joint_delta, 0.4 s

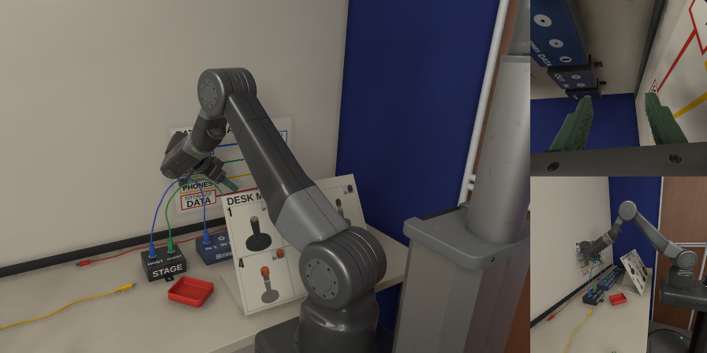R joints -14 57 66 -48 74 -59, 699 -52 182, 5 -72 -69, 100 6 0, 52. Torso joints 539. Base. Camera -358 388 631, 83 -45 -34, -48 -88 1

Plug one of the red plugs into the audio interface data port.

R501553504476470546500 B500500500
